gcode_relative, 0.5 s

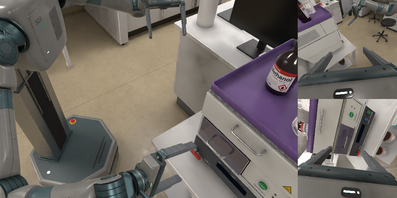R 700 -386 1045, 67 63 -40, -18 -38 -91, 128. L 575 110 1169, 24 -76 -60, -96 -28 -4, 128. Camera 651 -751 1748, -11 65 -75, 98 18 1

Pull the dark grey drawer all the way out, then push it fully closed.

T1 G91 G1 X23.9 Y16.8 Z-12.4 A6.7 B1.4 C-0.9 S128.0
T2 G91 G1 X-0.1 Y0.2 Z0.0
